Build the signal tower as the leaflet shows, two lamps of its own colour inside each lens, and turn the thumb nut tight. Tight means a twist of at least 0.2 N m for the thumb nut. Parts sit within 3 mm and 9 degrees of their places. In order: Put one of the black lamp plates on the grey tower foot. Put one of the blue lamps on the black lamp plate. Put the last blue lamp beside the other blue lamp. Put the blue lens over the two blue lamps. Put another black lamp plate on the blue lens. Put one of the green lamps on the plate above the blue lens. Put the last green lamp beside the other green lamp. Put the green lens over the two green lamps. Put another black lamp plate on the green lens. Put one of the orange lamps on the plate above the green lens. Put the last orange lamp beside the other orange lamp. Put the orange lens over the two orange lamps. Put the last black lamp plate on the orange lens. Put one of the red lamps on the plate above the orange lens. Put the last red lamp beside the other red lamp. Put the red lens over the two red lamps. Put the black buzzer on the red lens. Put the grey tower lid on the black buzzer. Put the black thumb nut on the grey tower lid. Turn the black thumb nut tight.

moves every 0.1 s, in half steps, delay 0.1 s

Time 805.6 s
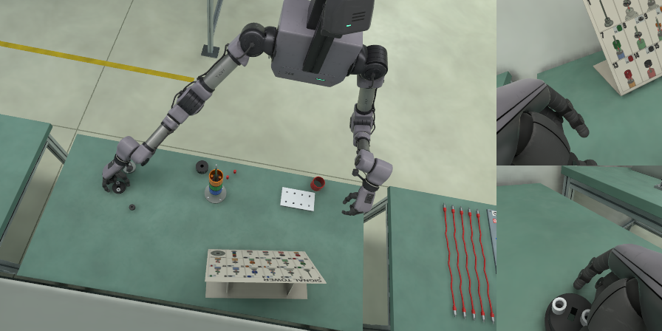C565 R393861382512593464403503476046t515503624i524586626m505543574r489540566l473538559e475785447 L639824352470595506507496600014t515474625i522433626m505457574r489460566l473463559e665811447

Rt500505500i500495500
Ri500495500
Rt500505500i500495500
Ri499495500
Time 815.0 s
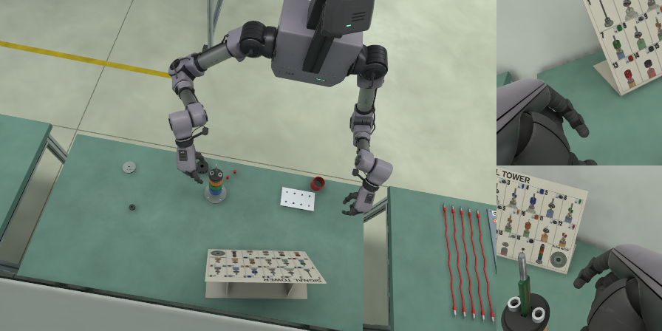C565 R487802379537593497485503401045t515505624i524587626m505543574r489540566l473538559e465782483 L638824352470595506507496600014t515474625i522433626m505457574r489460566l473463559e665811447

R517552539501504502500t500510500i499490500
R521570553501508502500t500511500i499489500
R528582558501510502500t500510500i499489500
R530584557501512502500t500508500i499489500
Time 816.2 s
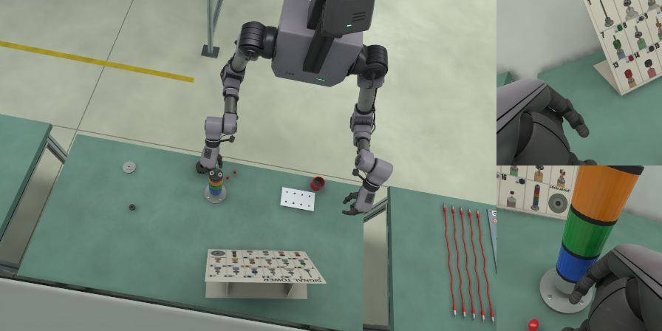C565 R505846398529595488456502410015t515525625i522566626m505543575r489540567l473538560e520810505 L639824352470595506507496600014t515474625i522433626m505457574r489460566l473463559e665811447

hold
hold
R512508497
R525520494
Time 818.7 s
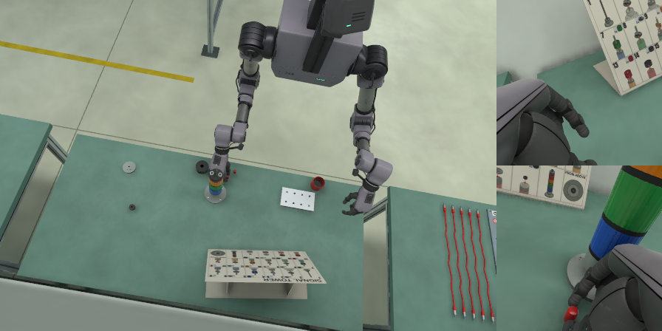C565 R514858396528595489456502410005t515532624i522560626m505543575r489540567l473538560e537812501 L639824352470595506507496600014t515474625i522433626m505457574r489460566l473463559e665811447

Rt500502500
Rt501503499i500496499m500500498r500500499l500500499
Rt501504498i500496498m500500497r500500497l500500497
R500492500t501507498i500494498m500500497
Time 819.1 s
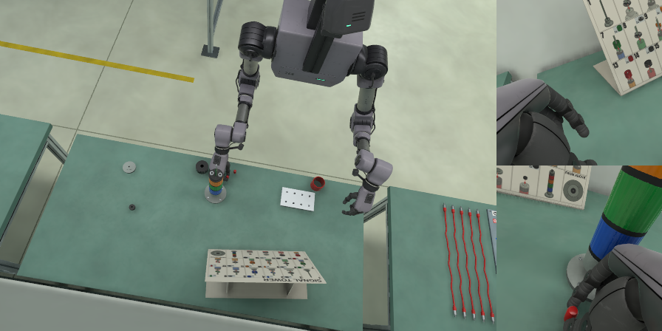C565 R514858396528595489456502410002t515534625i521557626m505543574r489540566l473538559e537812501 L639824352470595506507496600014t515474625i522433626m505457574r489460566l473463559e665811447

R500474500m500500497r500500497l500500497
R494448501t500506499m500500497r500500497
R484424508500498500500
R468408513500494500500
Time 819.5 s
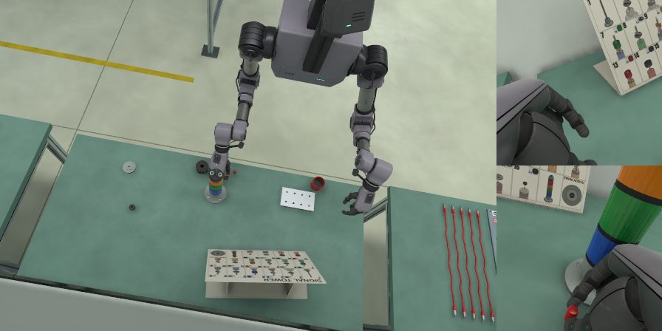C565 R514850397528595488456502410001t514534624i521557626m505543570r489540562l473538556e535812501 L639824352470595506507496600014t515474625i522433626m505457574r489460566l473463559e665811447

R453408519500492500500t502505499m500500499r500501499l500501499
R448410518500492500500
R449412512502492499500
R453414500502492499500
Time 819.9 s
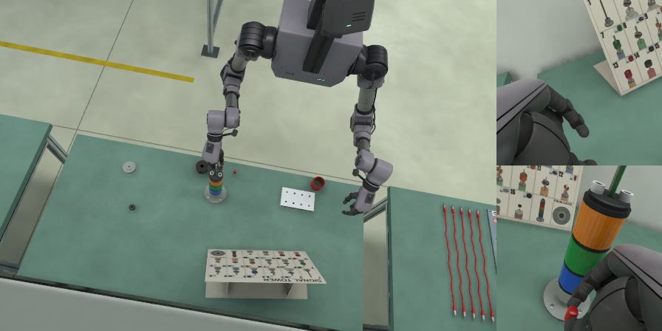C565 R504830400528595490461502408001t515534625i521557626m505543568r489541561l473539555e504805506 L639824352470595506507496600014t515474625i522433626m505457574r489460566l473463559e665811447

R459416483502492499500
R462418469499492498500
R466420452499494498500
R470420439500494500500
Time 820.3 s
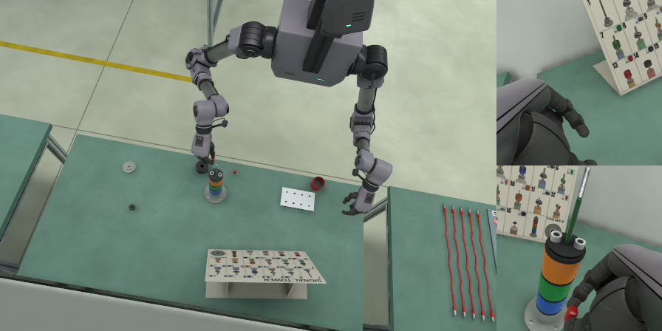C565 R495812396529595492466502406001t515534625i521557626m505543568r489541561l473539555e469783500 L639824352470595506507496600014t515474625i522433626m505457574r489460566l473463559e665811447

R475424428500494500500
R481430430500494500500
R484448447
R488466465498498501500
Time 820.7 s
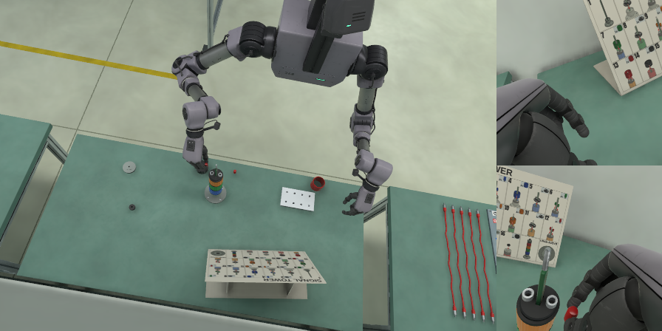C565 R490797382530595493470503405001t515534625i521557626m505543568r489541561l473539555e469788480 L639824352470595505507496600014t515474625i522433626m505457574r489460566l473463559e665811447

R494486487
R498496497
R500500500
R500500500500500500500
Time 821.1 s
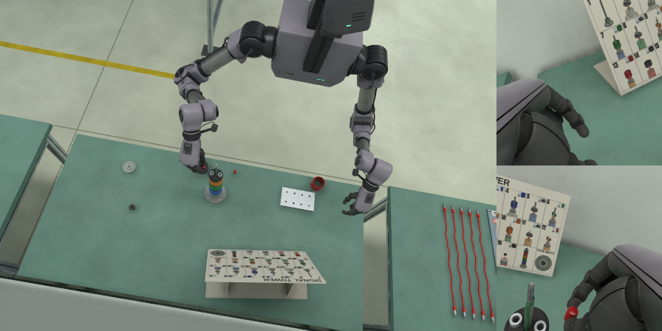C565 R489794379530595493470502405001t515534625i521557626m505543568r489541561l473539555e470788477 L639824352470595506507496600014t515474625i522433626m505457574r489460566l473463559e665811447

hold
hold
R519504500502500499500
R537510499502500496500
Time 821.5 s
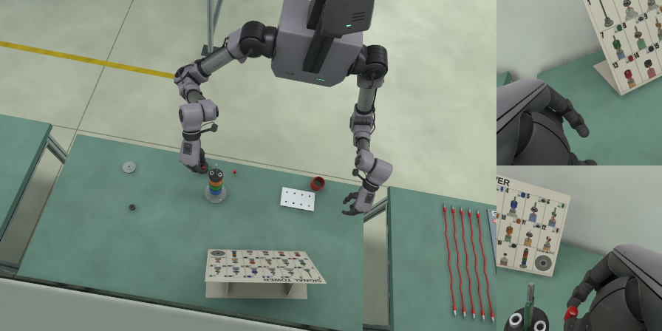C565 R489794379530595493470502405001t515534625i521557626m505543568r489541561l473539555e472790475 L638824352470595506507496600014t515474625i522433626m505457574r489460566l473463559e665811447

R541520498
R528528500
R513520502502500499500
hold
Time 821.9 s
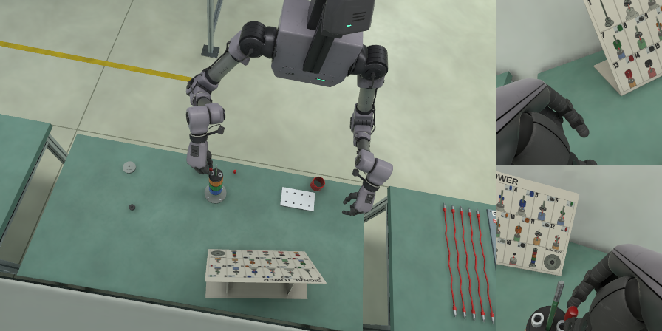C565 R496797379531595494470504405001t515534625i521557626m505543568r489541561l473539555e483799472 L639824352470595506507496600014t515474625i522433626m505457574r489460566l473463559e665811447

R500500500
hold
hold
R500506500
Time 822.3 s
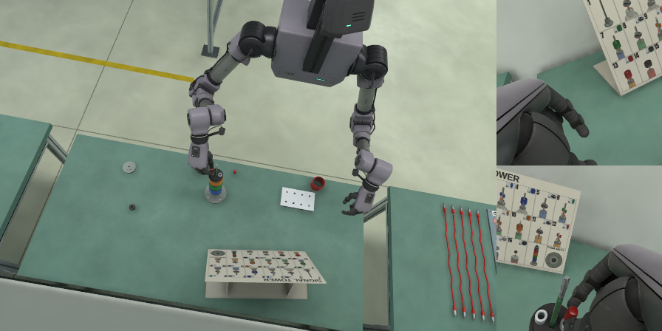C565 R497798379532595494470504405001t515534625i521557626m505543568r489541561l473539555e484800472 L639824352470595506507496600014t515474625i522433626m505457574r489460566l473463559e665811447

R499514498
R500518500
R502516499
R500510500
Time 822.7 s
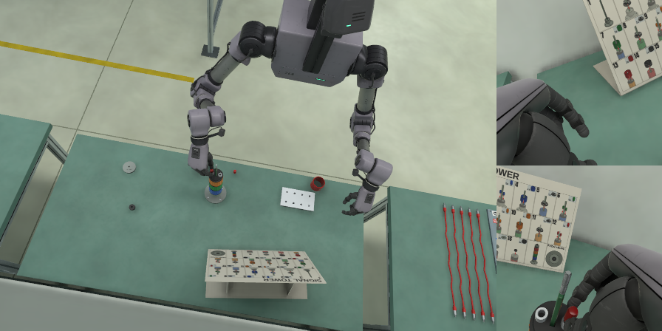C565 R497801379532595494470504405001t515534625i521557626m505543568r489541561l473539555e487802473 L639824352470595506507496600014t515474625i522433626m505457574r489460566l473463559e665811447

hold
hold
hold
R500500500t501504499i500496499 L504504514500502500500
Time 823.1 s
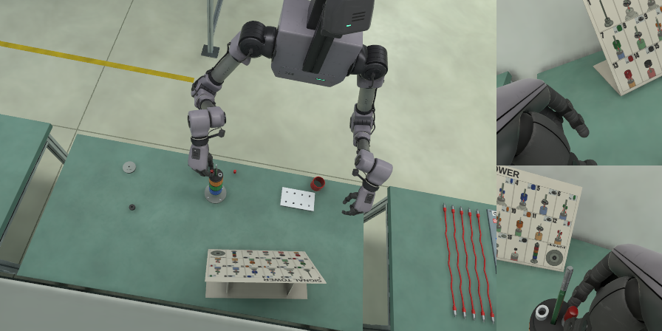C565 R497802379532595494470504405001t515534625i521557626m505543568r489541561l473539555e487802473 L639824352470595506507496600014t515474625i522433626m505457574r489460566l473463559e665811447

Rt500501500i500499500 L508510533499504498500
R501500502t500499500i500501500 L517520560498506497500
L523528580495508496500
Rt500499500i500501500 L526532589495508496500
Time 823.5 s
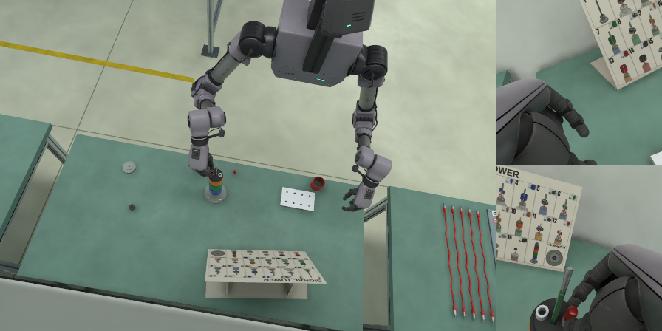C565 R497802378532595494470504405003t515533625i521558626m505543568r489541561l473539555e486802473 L641827361472596505510497599014t515474625i522433626m505457574r489460566l473463559e673809461

R498498501t500499500i500501500 L524530586496508498500
R490490499t500497500i500503500 L518522564497508499500
R476482498t500494500i500507500m500500502r500500502l500500501 L510514543499506498500
R452474499t501493500i501508500m500500504r500499503l500499503 L502506520
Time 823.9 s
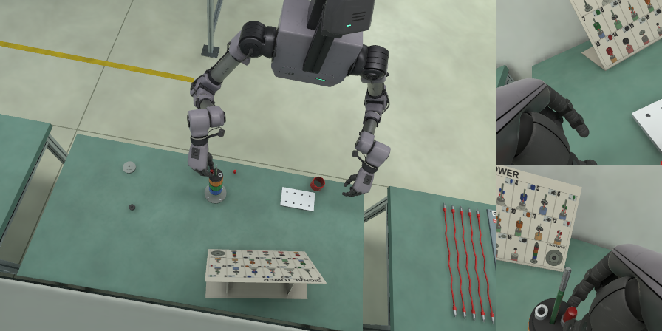C565 R496801379532595494470505405006t515531625i522561626m505543568r489541561l473539555e481798474 L646833377475597504516500599014t515474625i522433626m505457574r489460566l473463559e686801477

R434468500t500496500m500500504r500499504l500499503
R444470501m500500503l500499503
R466480502m500500502r500500502
R486492499 L504500500500500500500
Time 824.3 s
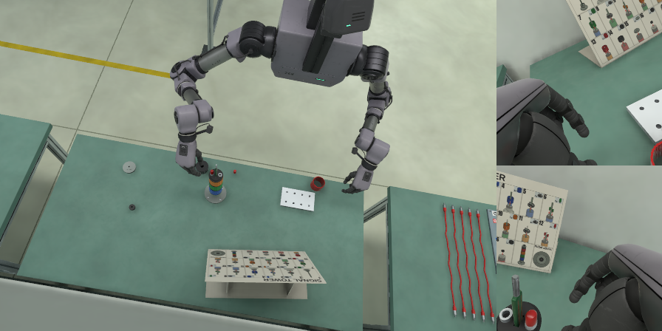C565 R484794379532595495470504405015t515526625i522568626m505543573r489540565l473538559e462779481 L645833379475597504516500599014t515474625i522433626m505457574r489460566l473463559e687801477

Rr500500501
hold
hold
hold
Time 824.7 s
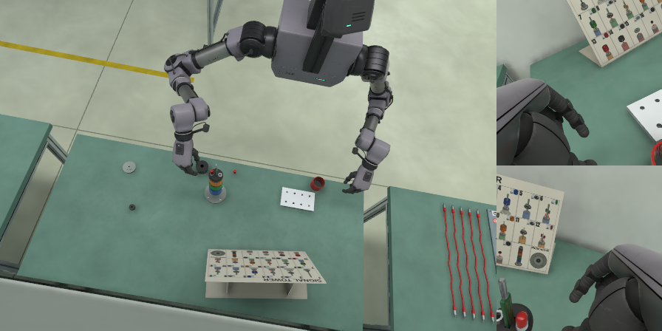C565 R483794379532595494470504405015t515526625i522568626m505543574r489540566l473537559e461777481 L646833379475597504516500599014t515474625i522433626m505457574r489460566l473463559e687801478

B500496500
B500489500
B500481500
B500473500
B500465500
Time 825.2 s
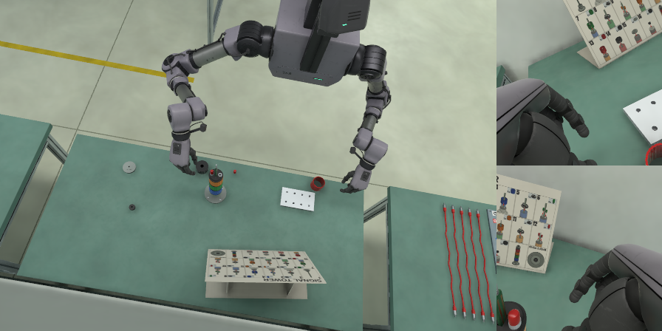C565 R478794380532595494470504405015t515526625i522568626m505543574r489540566l473537559e454777483 L641833379475597504516500599014t515474625i522433626m505457574r489460566l473463559e680801479

B500458500
B500452500
B500446500
B500440500
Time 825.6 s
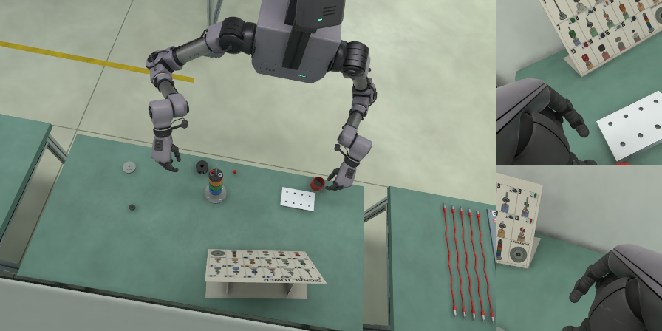C565 R459794383532595494470504405015t515526625i522568626m505543574r489540566l473537559e434777486 L622833382475597504516500599014t515474625i522433626m505457574r489460566l473463559e660801482

B500436500
B499433500
B499431500
B500429499
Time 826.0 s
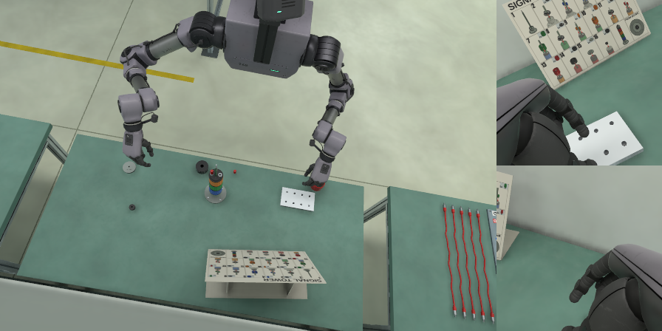C565 R435794387532595494470504405015t515526625i522568626m505543574r489540566l473537559e413777489 L598833386475597504516500599014t515474625i522433626m505457574r489460566l473463559e639801486

B500427499
B500427500
B500430500
B500431500
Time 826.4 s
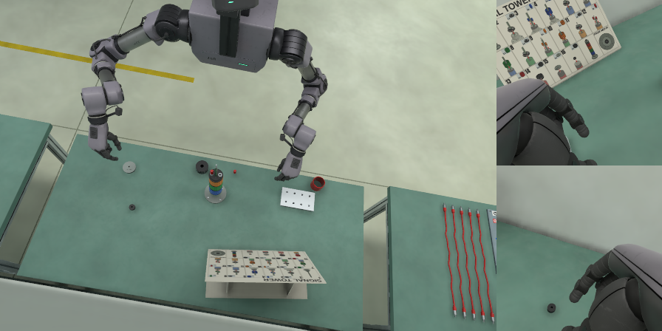C565 R400794393532595494470504405015t515526625i522568626m505543574r489540566l473537559e375777496 L563834392475597504516500599014t515474625i522433626m505457574r489460566l473463559e601801492

B500435500
B500439500
B500444500
B500448500
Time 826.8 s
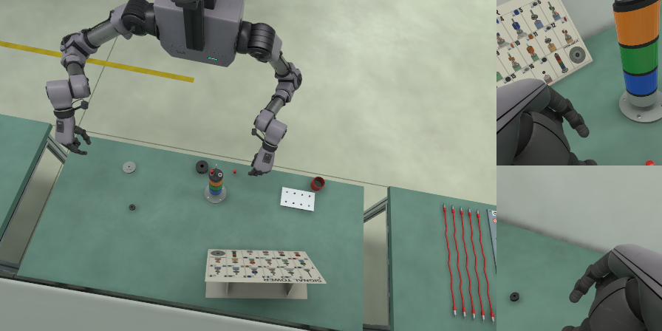C565 R373794397532595494470504405015t515526625i522568626m505543574r489540566l473537559e348777501 L536834397475597504516500599014t515474625i522433626m505457574r489460566l473463559e574801496

B500454500
B500460500
B500469500
B500476500
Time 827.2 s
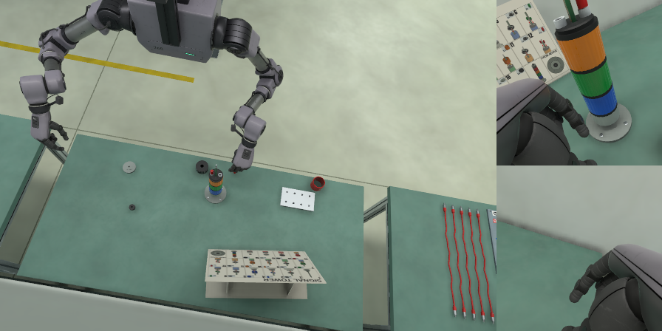C565 R354794400532595494470504405015t515526625i522568626m505543574r489540566l473537559e331777503 L517834400475597504516500599014t515474625i522433626m505457574r489460566l473463559e557801499

B500483500
B500492500
hold
hold
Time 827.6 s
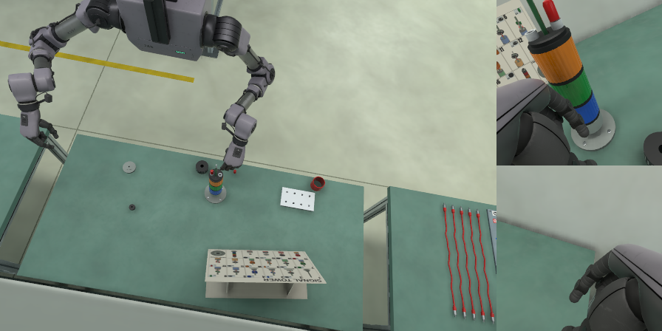C565 R348794401532595494470504405015t515526625i522568626m505543574r489540566l473537559e327777504 L511834401475597504516500599014t515474625i522433626m505457574r489460566l473463559e553801500

L502500499
hold
hold
hold
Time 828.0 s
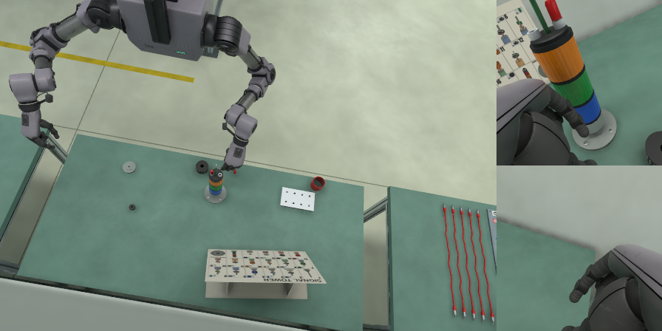C565 R349794401532595494470504405015t515526625i522568626m505543574r489540566l473537559e327777504 L512834401475597504516500599014t515474625i522433626m505457574r489460566l473463559e553801500

L503500501
L512506500500498500500
L527516498501496502500
L552528497502492503500
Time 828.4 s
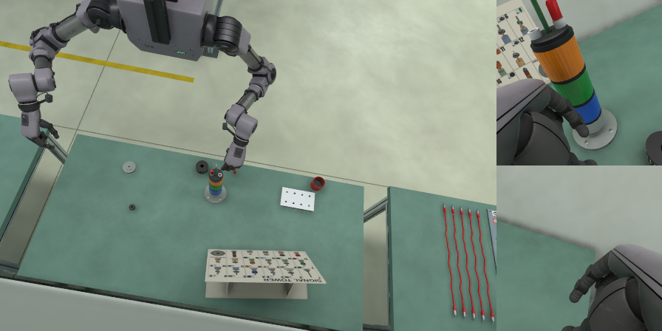C565 R349794401532595494470504405015t515526625i522568626m505543574r489540566l473537559e327777504 L513834401475597504516500599014t515474625i522433626m505457574r489460566l473463559e554800500

L574536495502490503500
L581540495502490503500
L577540495503490505500
L559532497502490503500
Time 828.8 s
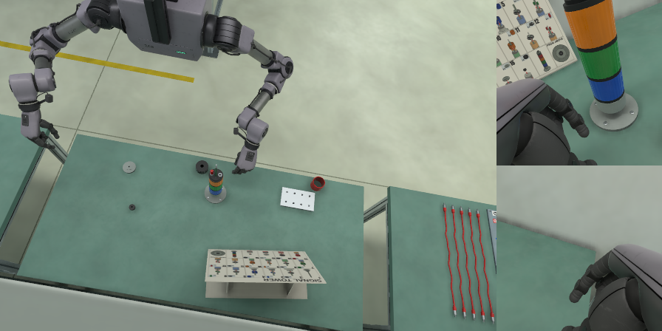C565 R349794401532595494470504405015t515526625i522568626m505543574r489540566l473537559e327777504 L528842400471596504509498600014t515474625i522433626m505457574r489460566l473463559e575781498

L538520498499494503500
L516512500
L504504500
hold
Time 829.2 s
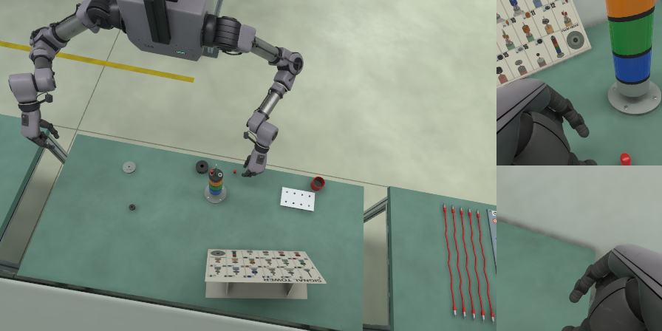C565 R349794401532595494470504405015t515526625i522568626m505543574r489540566l473537559e327777504 L535846399469595504505498600014t515474625i522433626m505457574r489460566l473463559e578778497

hold
L489508505
L473520509
L457536514
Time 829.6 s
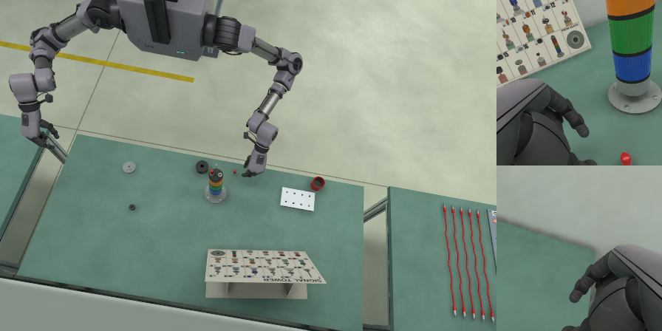C565 R349794401532595494470504405015t515526625i522568626m505543574r489540566l473537559e327777504 L534847400469595504505498600014t515474625i522433626m505457574r489460566l473463559e574783499

L451548516
L465546512
L483534506
L497516502
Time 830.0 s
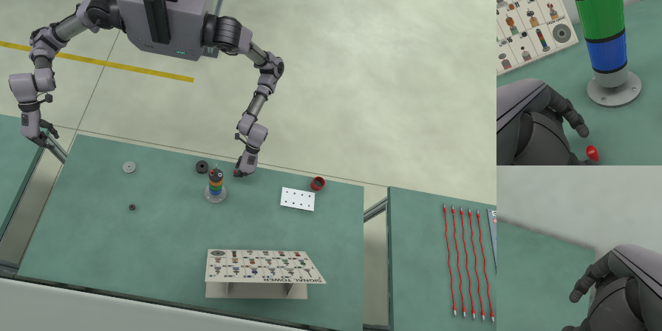C565 R348794401532595494470504405015t515526625i522568626m505543574r489540566l473537559e327777504 L526857403469595503505498600014t515474625i522433626m505457574r489460566l473463559e558796504

L500506500
hold
hold
Lt500498500i500502500
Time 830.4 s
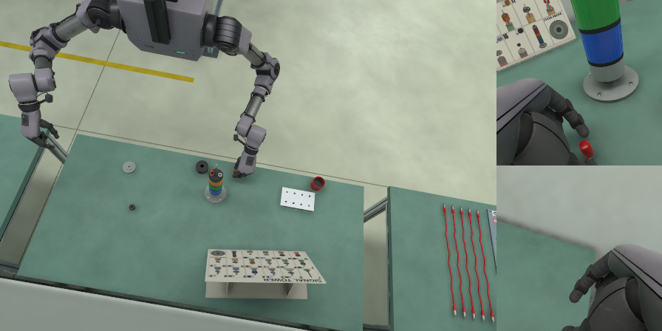C565 R349794401532595494470504405015t515526625i522568626m505543574r489540566l473537559e327777504 L525858403469595503505498600014t515474625i522433626m505457574r489460566l473463559e557796504

Lt500494500i500505500
hold
Lt500495500i500505500
Lt500495500i500505500
Lt500495500i500505500
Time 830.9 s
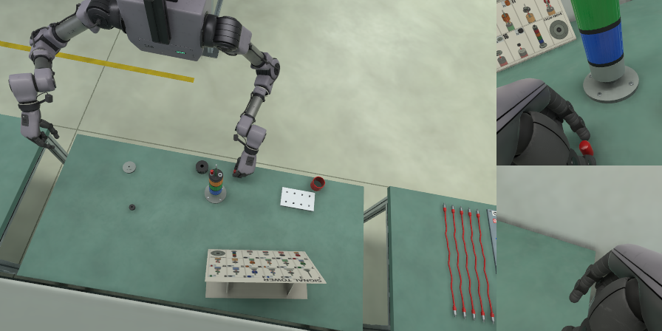C565 R349794401532595494470504405015t515526625i522568626m505543574r489540566l473537559e327777504 L525858403469595503505498600006t515468625i522438626m505457574r489460566l473463559e557796504

Lt500495500i500506500
Lt500498499i500503499
L500498500t501496498i500505498m500500498r500500498l500499499
L500484500t501495498m500500497r500500497l500500498
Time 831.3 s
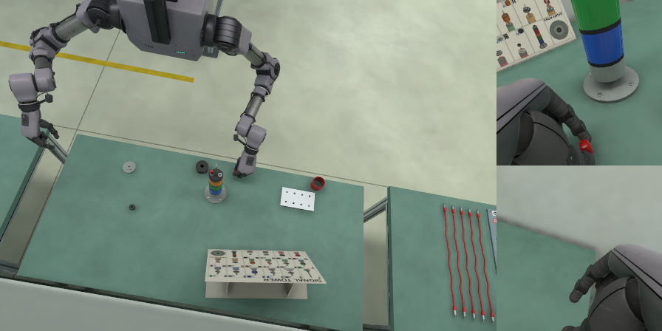C565 R349794401532595494470504405015t515526625i522568626m505543574r489540566l473537559e327777504 L525858403469595503505498600001t515466625i521442626m505457574r489460566l473463559e557796504

L500466500t501492498i500506498m500500497r500500497l500500498
L498440492t501493499m500500497r500500497l500500498
L494420483
L490410468
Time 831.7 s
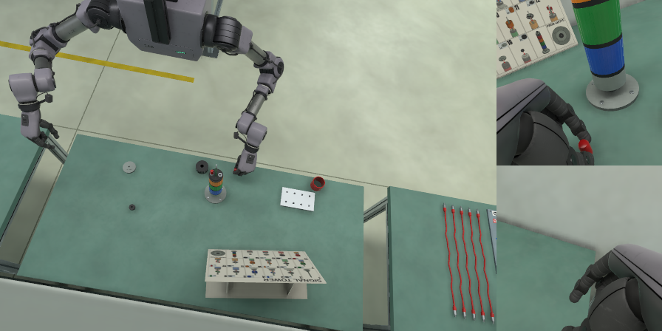C565 R349794401532595494470504405015t515526625i522568626m505543574r489540566l473537559e327777504 L525851402469595503505498600000t515465624i521442626m505457570r489460563l473462557e562793503

L486410457m500500499r500499499l500499499
L484414454
L481412453
L484414454500502500500
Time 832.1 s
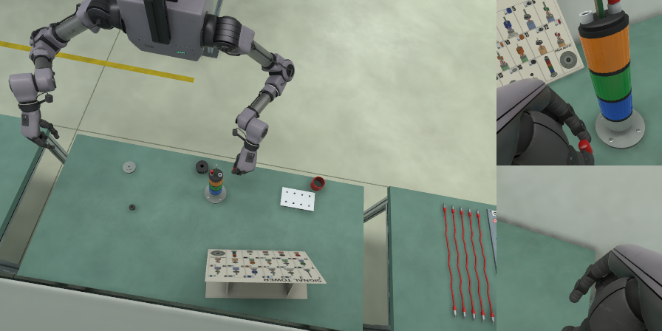C565 R349794401532595494470504405015t515526625i522568626m505543574r489540566l473537559e327777504 L522829393470595503505498600000t514465625i521442626m505457569r489459561l473461555e573786489

L483414452
L483412452
L483414452
L484416454500502500500
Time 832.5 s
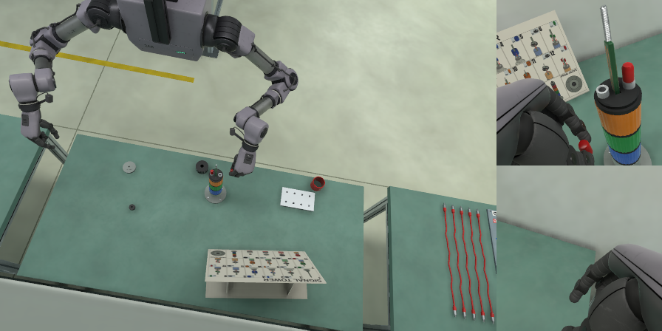C565 R349794401532595494470504405015t515526625i522568626m505543574r489540566l473537559e327777504 L519812384470595504506498600000t514465625i521442626m505457569r488459561l473461555e573786478

L484422458
L487440468
L491460477
L497482490
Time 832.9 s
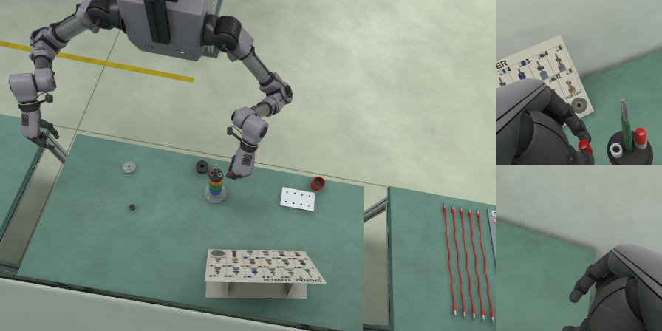C565 R349794401532595494470504405015t515526625i522568626m505543574r489540566l473537559e327777504 L515795375469595504507498600000t514465625i521442626m505457569r488459561l473461555e565790460

L499494498
hold
hold
L490502503
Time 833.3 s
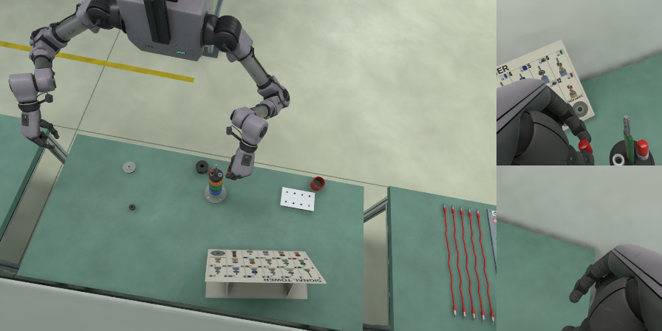C565 R349794401532595494470504405015t515526625i522568626m505543574r489540566l473537559e327777504 L515794374470595504507498600000t514465625i521442626m505457569r488459561l473461555e564790460

L481506507
L467510511
L462514514501500497500
L471518510
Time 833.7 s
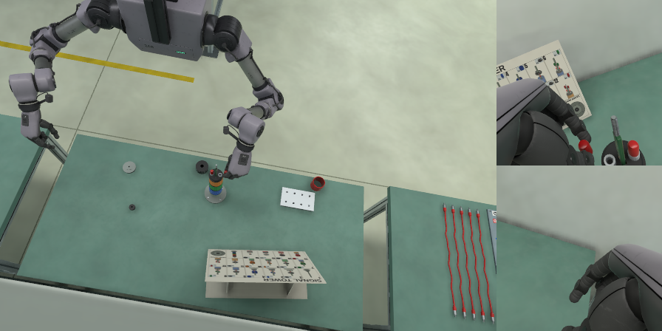C565 R349794401532595494470504405015t515526625i522568626m505543574r489540566l473537559e327777504 L510795376470595504506498600000t514465625i521442626m505457569r488459561l473461555e551800459

L485520507
L499514503
hold
hold
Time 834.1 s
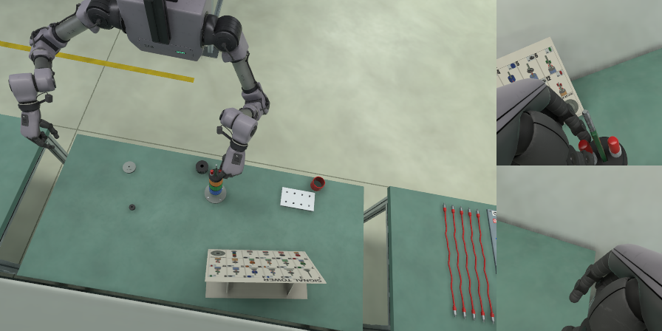C565 R349794401532595494470504405015t515526625i522568626m505543574r489540566l473537559e327777504 L508798377471595504506498600000t514465625i521442626m505457569r488459561l473461555e545803460

hold
L500500500t503493498
L500502500
L500508500
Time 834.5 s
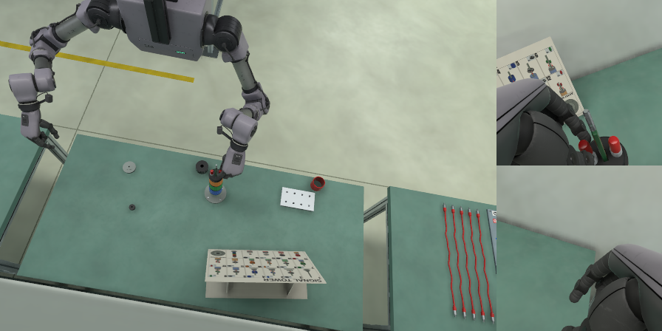C565 R349794401532595494470504405015t515526625i522568626m505543574r489540566l473537559e327777504 L508798377471596504506498600000t515465625i521442626m505457569r488459561l473461555e545803460

L500514500
L498516501
L498516501
hold
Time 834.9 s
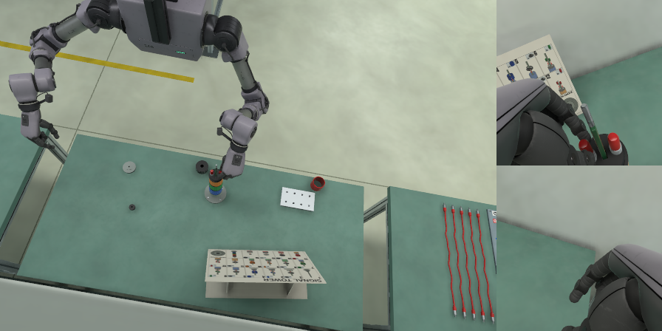C565 R349794401532595494470504405015t515526625i522568626m505543574r489540566l473537559e327777504 L507801377471595504507498600000t516465625i521442626m505457569r488459561l473461555e544805462

hold
hold
L500502500
Lt501495499i500505499
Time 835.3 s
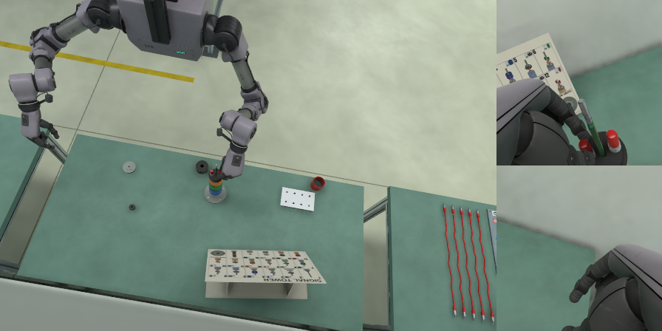C565 R349794401532595494470504405015t515526625i522568626m505543574r489540566l473537559e327777504 L507802377471595504507498600000t516465625i521442626m505457569r488459561l473461555e544805462

L500500500t500498500i500502500
Lt500501500i500499500
L500500500
Lt500501500
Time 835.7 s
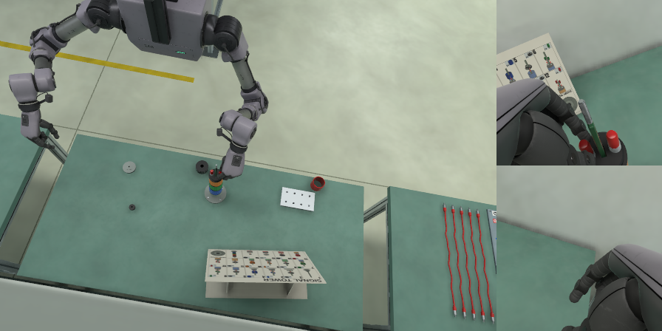C565 R349794401532595494470504405015t515526625i522568626m505543574r489540566l473537559e327777504 L507802377471595504507498600002t515466625i522441626m505457569r488459561l473461555e544805462

Li500499500
L502498499t500503500i500497500
L513488494t500506500i500494500m500500502r500500502l500500501
L529478490t500509499i501491499m500500503r500501503l500501503
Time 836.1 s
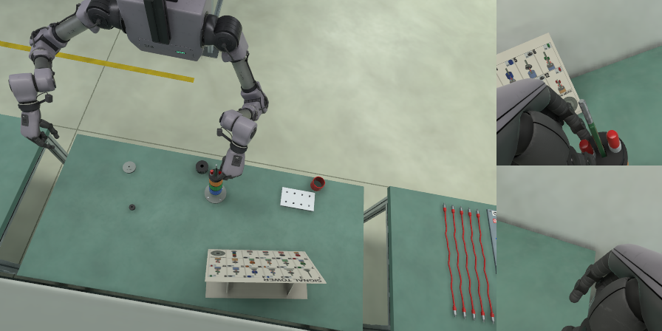C565 R349794401532595494470504405015t515526625i522568626m505543574r489540566l473537559e327777504 L508801377471595504506498600007t515469625i522437626m505457569r489459561l473461555e546803461

L554470481t500510499i501490499m500500504r500501504
L573474477501500502500t500511500i501489500m500500503l500501503
L585498481505500504500t500511500i501489501m500500502r500500502
L588526491508500509500t500511500i501489500
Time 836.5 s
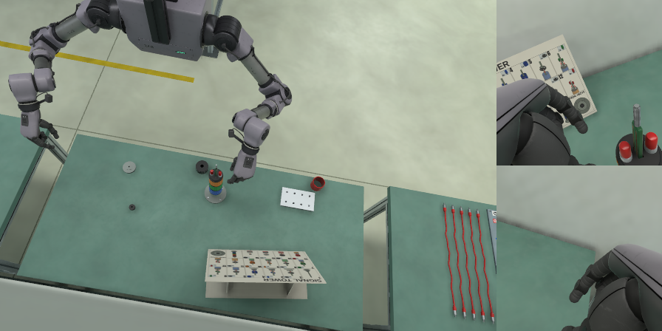C565 R349794401532595494470504405015t515526625i522568626m505543574r489540566l473537559e327777504 L520797373470595505507497600024t515480625i523426625m505457573r489460565l473462559e566789461

L586546499509498511500t500511500i501490500m500500501
L587556501512498512500t500511500i501490500
L588560498512498512500t500508500
L591558496511498510500
